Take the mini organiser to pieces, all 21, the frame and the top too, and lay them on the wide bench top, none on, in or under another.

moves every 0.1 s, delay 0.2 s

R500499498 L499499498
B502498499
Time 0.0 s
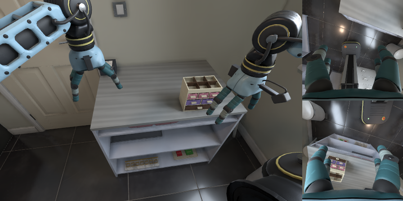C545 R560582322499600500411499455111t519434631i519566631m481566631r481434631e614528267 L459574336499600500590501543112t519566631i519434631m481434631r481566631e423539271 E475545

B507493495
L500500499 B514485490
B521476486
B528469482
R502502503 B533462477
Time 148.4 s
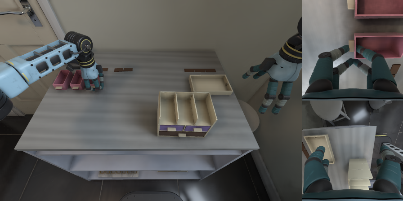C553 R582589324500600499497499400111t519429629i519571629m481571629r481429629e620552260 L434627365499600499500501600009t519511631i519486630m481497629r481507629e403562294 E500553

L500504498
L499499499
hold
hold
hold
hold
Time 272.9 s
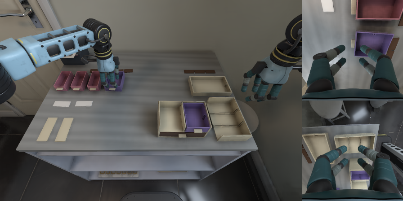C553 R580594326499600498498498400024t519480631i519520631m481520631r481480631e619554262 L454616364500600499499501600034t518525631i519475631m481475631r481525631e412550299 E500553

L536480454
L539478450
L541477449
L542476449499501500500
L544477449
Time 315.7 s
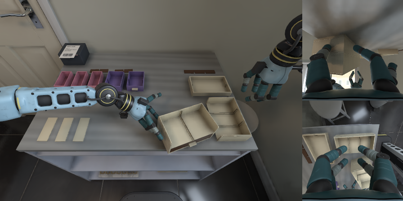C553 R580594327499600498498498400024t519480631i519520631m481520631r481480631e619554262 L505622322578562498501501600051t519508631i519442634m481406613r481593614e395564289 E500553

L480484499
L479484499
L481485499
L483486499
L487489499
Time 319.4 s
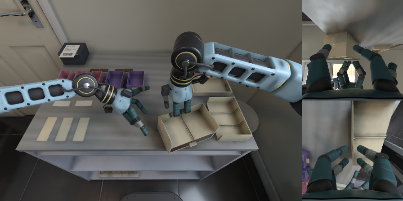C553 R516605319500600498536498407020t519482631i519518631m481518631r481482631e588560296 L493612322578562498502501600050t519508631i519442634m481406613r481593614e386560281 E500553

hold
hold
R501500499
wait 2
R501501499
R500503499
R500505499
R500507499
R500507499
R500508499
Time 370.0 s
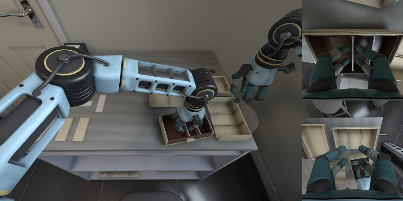C553 R572596327499600499502499400027t518478631i519522631m481522631r481478631e616554266 L530627314499600501598501519015t519515631i519484631m481484631r481516631e455552301 E500553

Lt500496500i500505500m500505500r500494500
hold
Lt500496500m500505500
Lt500496500i500505500m500505500r500494500
Lt500496500i500505500m500505500r500494500
Lt500496500i500505500m500505500r500494500
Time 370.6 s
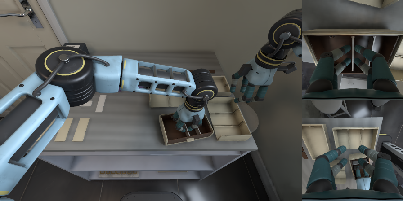C553 R572596327499600499502499400027t518478631i519522631m481522631r481478631e616554266 L530627314499600501598501519007t519511631i519489631m481489631r481510631e455552301 E500553

Lt500496500i500505500m500505500r500499499
Lt500499501i500501500m500501500r500497499
Lt500496498i500508496m500509496r500490495
Lt500491495i500515492m500515492r500482491
Lt500488493i500519489m500520489r500478488
Li500518490
Lm500518490
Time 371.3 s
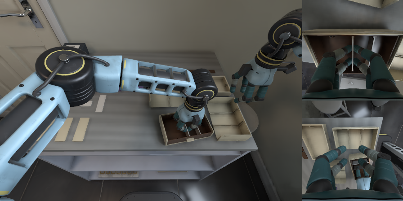C553 R572596327499600499502499400027t518478631i519522631m481522631r481478631e616554267 L530627314499600501598501519000t519507630i519493631m481493631r481507631e455552301 E500553

Lt500490495
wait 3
L499497499
L499495499
L499493499
L499492499
L499492499
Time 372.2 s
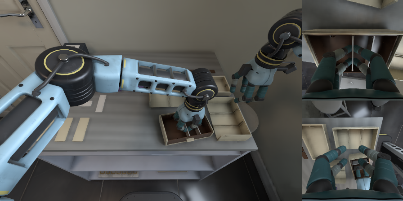C553 R572596327499600499502499400027t518478631i519522631m481522631r481478631e616554267 L530626314499600501598501520000t519507630i519494630m481494631r481507631e455551301 E500553

L499492499
L499491499
L499491499
L499491499
L499492499
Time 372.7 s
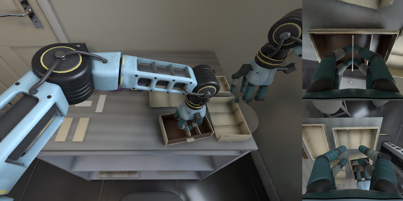C553 R572596327499600499502499400027t518478631i519522631m481522631r481478631e616554267 L530623314499600501598501520000t519507630i519494630m481494631r481507631e455550302 E500553

L499492499
L499492499
L499492499
L499492499
L499492499
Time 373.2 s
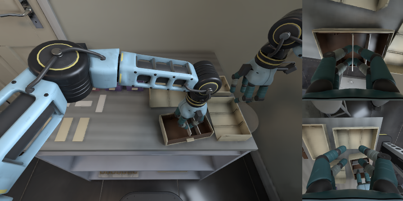C553 R572596327499600499502499400027t518478631i519522631m481522631r481478631e616554267 L530620314499600501598501519000t519507630i519494630m481494631r481507631e455549302 E500553

L499493499
hold
L500497499
hold
hold
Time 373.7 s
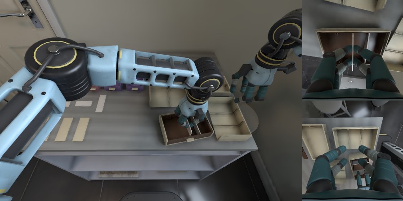C553 R572596327499600499502499400027t518478631i519522631m481522631r481478631e616554267 L530618314499600501598501519000t519507630i519494630m481494631r481507631e454547302 E500553

L499499499
hold
L498498499
L498493499
L498487499
L498478499
L495472500
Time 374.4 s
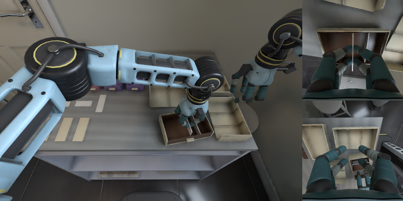C553 R572596327499600499502499400027t518478631i519522631m481522631r481478631e616554266 L530617314499600501598501519000t519507630i519494630m481494631r481507631e454547302 E500553

L486475503500502501500
L474481506499503503500
L458490511499505506500
L446495514499507507500
L437498516499508509500
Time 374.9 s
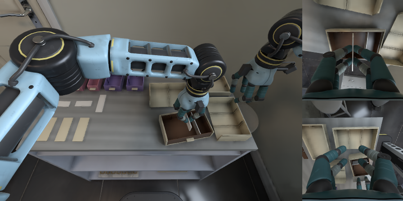C553 R572596327499600499502499400027t518478631i519522631m481522631r481478631e616554267 L525608316498600500598502518000t519507630i519494630m481494631r481507631e449542302 E500553

L432499517499509509500
L429500518499509510500
L429501520499509511500m500519489r500480490e460493497
L431504522499508514500
L436506524499506517500
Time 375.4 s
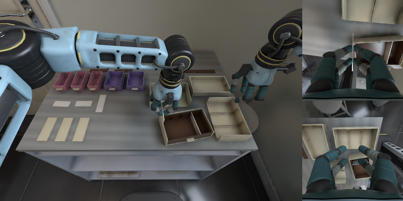C553 R572596327499600499502499400027t518478631i519522631m481522631r481478631e616554266 L504608321489599500599511508000t519507630i519494630m481494631r481507631e435541303 E500553

L442509526499504521500
L447511527499502523500
L452512528500501525500
L454512529500500526500
L457512529501500526500
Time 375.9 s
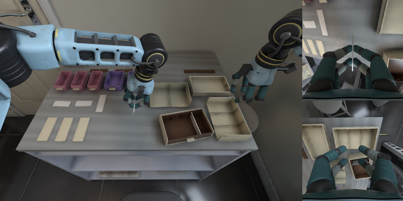C553 R572596327499600499502499400027t518478631i519522631m481522631r481478631e617554266 L480610331468595500595532500000t519507630i519494630m481494631r481507631e428539302 E500553

L461512527501500525500
L469511522501500523500
L477509516501500520500
L482509512501501514500
L485509509501501509500
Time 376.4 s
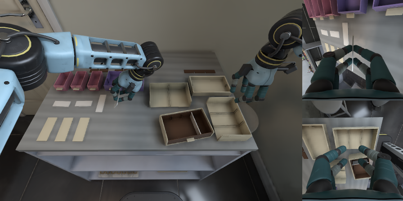C553 R572596327499600499502499400027t518478631i519522631m481522631r481478631e616554266 L463615342439579500579561500000t519507630i519494630m481494631r481507631e435543303 E500553

L486512507
L487515506
L488517505
L490519503
L492520501
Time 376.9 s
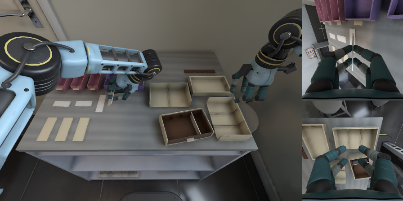C553 R572596327499600499502499400027t518478631i519522631m481522631r481478631e616554266 L456620346429571500571571500000t519507630i519494630m481494631r481507631e439548304 E500553

L493520500
L494519499
L495517499
L496511499
hold
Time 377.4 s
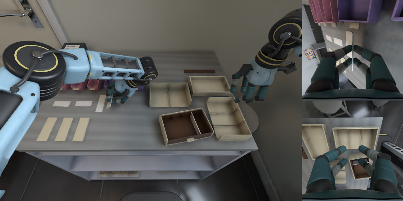C553 R572596327499600499502499400027t518478631i519522631m481522631r481478631e616554266 L453627347429570500570571500000t519507630i519494630m481494631r481507632e439551304 E500553

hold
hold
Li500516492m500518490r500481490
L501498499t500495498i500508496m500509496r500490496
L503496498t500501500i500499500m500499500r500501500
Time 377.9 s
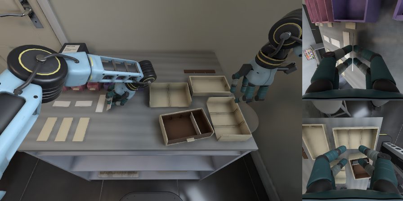C553 R572596327499600499502499400027t518478631i519522631m481522631r481478631e616554266 L452629347429571501571571500000t519507630i519494630m481494631r481507632e439553304 E500553

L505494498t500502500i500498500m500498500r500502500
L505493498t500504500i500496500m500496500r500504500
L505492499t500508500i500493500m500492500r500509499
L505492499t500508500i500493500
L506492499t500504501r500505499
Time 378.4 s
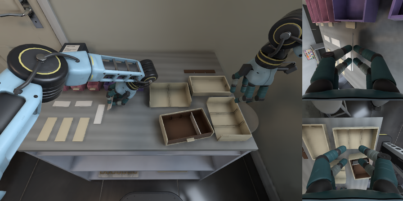C553 R572596327499600499502499400027t518478631i519522631m481522631r481478631e616554266 L454628347429571501571571500002t519509630i519491631m481491631r481509632e439552304 E500553

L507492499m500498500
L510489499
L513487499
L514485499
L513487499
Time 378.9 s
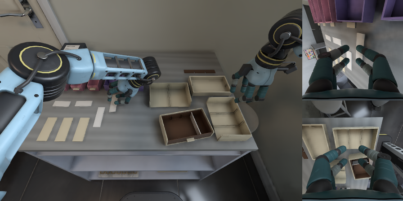C553 R572596327499600499502499400027t518478631i519522631m481522631r481478631e616554266 L457625347429571501571571500015t519515631i519484631m481484631r481516631e441551304 E500553

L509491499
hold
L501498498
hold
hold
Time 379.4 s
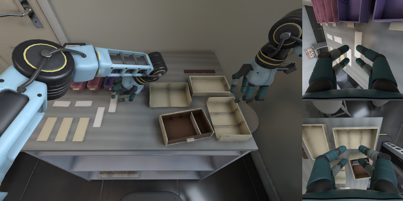C553 R572596327499600499502499400027t518478631i519522631m481522631r481478631e616554266 L461621347429571501571571500015t519515631i519484631m481484631r481516631e444550304 E500553

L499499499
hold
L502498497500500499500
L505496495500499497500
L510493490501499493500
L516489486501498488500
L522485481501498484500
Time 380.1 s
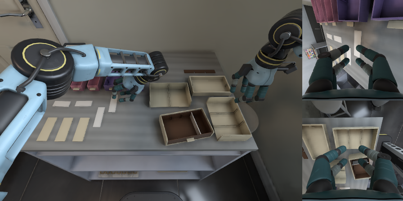C553 R572596327499600499502499400027t518478631i519522631m481522631r481478631e616554266 L463620346430572501572570500015t519515631i519484631m481484631r481516631e444549303 E500553

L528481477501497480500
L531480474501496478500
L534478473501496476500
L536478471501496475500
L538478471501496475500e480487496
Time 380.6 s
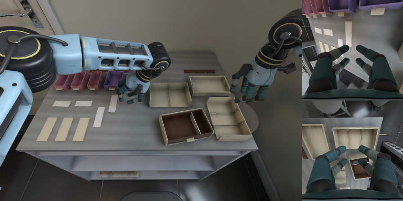C553 R572596327499600499502499400027t518478631i519522631m481522631r481478631e616554266 L473615338448585500585552504015t519515631i519484631m481484631r481516631e437544303 E500553

L541481472501496475500
L545483474501496476500
L552487476501496480500
L560491477501496484500
L566496479500496489500
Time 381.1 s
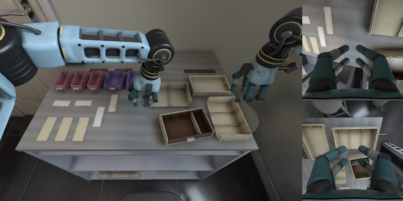C553 R572595327499600499502499400027t518478631i519522631m481522631r481478631e616554266 L490607328478597501597522509015t519515631i519484631m481484631r481516631e430538302 E500553

L570500481500495491500
L571502483500495492500
L570503484500496493500
L565503485500497493500
L558504486501497494500
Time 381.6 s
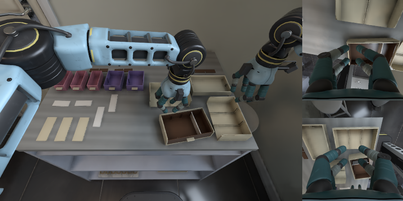C553 R572595327499600499502499400027t518478631i519522631m481522631r481478631e616554267 L516606322491600500598509515015t519515631i519484631m481484631r481516631e443540303 E500553

L548504488501497494500
L538506491501497495500
L527510493
L519515495
L511519496
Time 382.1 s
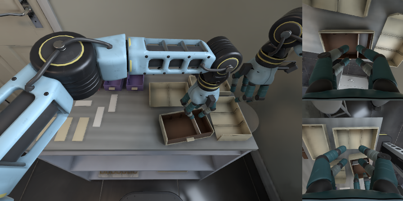C553 R572595327499600499502499400027t518478631i519522631m481522631r481478631e616554267 L536607317498600500598502519015t519515631i519484631m481484631r481516631e461544299 E500553

L505522498
L501521498
L500518499
L499512498
hold
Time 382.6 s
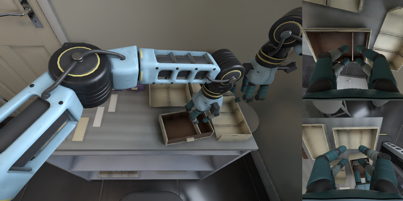C553 R572595327499600499502499400027t518478631i519522631m481522631r481478631e616554267 L540615317499600500598501520015t519515631i519484631m481484631r481516631e465548298 E500553

hold
L499500499
hold
hold
hold
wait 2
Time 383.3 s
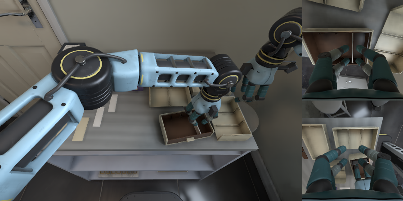C553 R572595327499600499502499400027t518478631i519522631m481522631r481478631e616554267 L540617316499600500598501520015t519515631i519484631m481484631r481516631e466549298 E500553

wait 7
L499500499
L499502499
L499504499
L499506499
L499507499
L499507498
L499507499
L499507499
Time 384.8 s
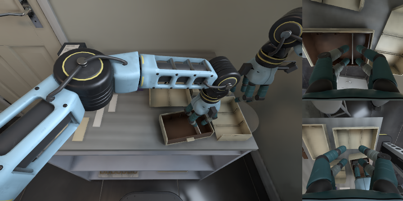C553 R572595327499600499502499400027t518478631i519522631m481522631r481478631e616554267 L540619316499600500598501520015t519515631i519484631m481484631r481516631e466550298 E500553

L499508499
L499508499
L499508499
L499508499
L499507499
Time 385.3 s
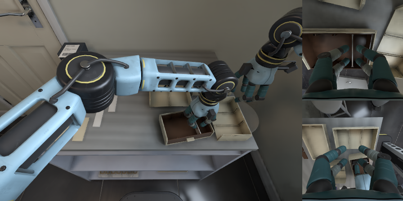C553 R572595327499600499502499400027t518478631i519522631m481522631r481478631e616554267 L540622316499600500598501520015t519515631i519484631m481484631r481516631e466552297 E500553

L499507499
L499506499
L499505499
hold
hold
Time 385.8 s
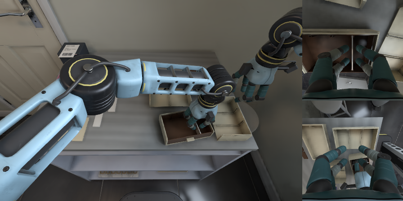C553 R572595327499600499502499400027t518478631i519522631m481522631r481478631e616554267 L540625316499600500598501520015t519515631i519484631m481484631r481516631e467553297 E500553

hold
Lt500498500i500501500m500502500
Lt500495500i500505500m500506500r500496500
Lt500495500
Lt500495500m500506500r500496500
Lt500495500i500505500m500506500r500496500
Lt500495500i500505500m500506500r500496500
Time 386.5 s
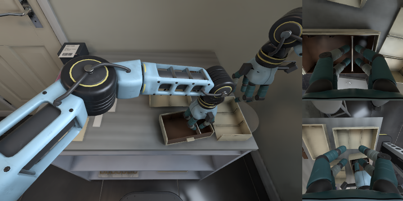C553 R572595327499600499502499400027t518478631i519522631m481522631r481478631e616554267 L540626316499600500598501520008t519512631i519487631m481488631r481514631e467554297 E500553

Lt500495500r500496500
Lt500499499i500505500m500500499r500496500
Lt500500499i500499500m500500499r500496500
Lt500496498i500503499m500505498r500499499
Lt500491497i500510495m500513495r500492496
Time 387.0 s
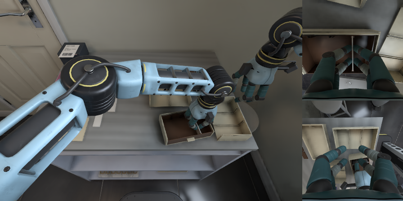C553 R572595327499600499502499400027t518478631i519522631m481522631r481478631e616554267 L540626316499600500598501519000t519507632i519492631m481492632r481509631e467554297 E500553

Lt500487494i500517491m500520490r500486492
Lt500486493i500520489m500522488r500482490
Lt500486493m500521489
L499498499m500520489r500483491
L499495499
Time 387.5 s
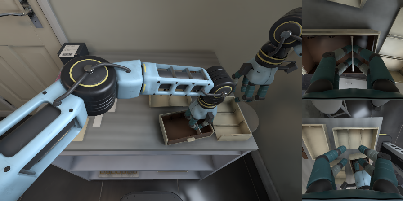C553 R572595327499600499502499400027t518478631i519522631m481522631r481478631e616554267 L540626316499600500598501519000t519506631i519493631m481494631r481507630e467554297 E500553

L498493499
L498492499
L498492499
L499492499
L499491499
L499491499
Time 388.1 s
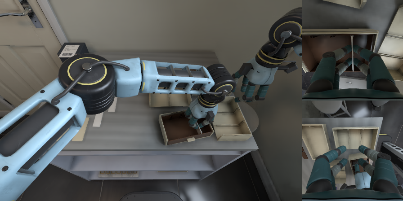C553 R572595327499600499502499400027t518478631i519522631m481522631r481478631e616554267 L540624316499600500598501519000t519506631i519493631m481494631r481507630e466553297 E500553

L499491499
L499492498
L499492498
L499492499
L499492499
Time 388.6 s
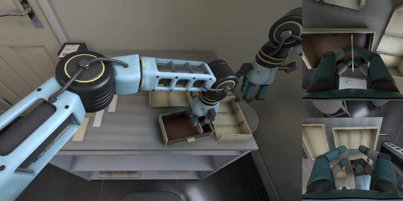C553 R572595327499600499502499400027t518478631i519522631m481522631r481478631e616554267 L540621316499600500598501519000t519506631i519493631m481494631r481507630e466551298 E500553

L499492499
L499492499
L499492499
L499493499
hold
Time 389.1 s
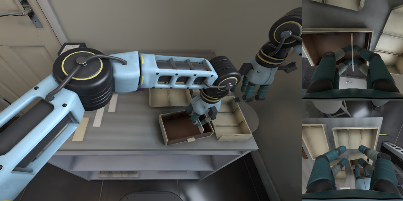C553 R572595327499600499502499400027t518478631i519522631m481522631r481478631e616554267 L540618316499600500598501519000t519506631i519493631m481494631r481507630e466550298 E500553

hold
L499499499
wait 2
L499495499
L499488499
L498479499
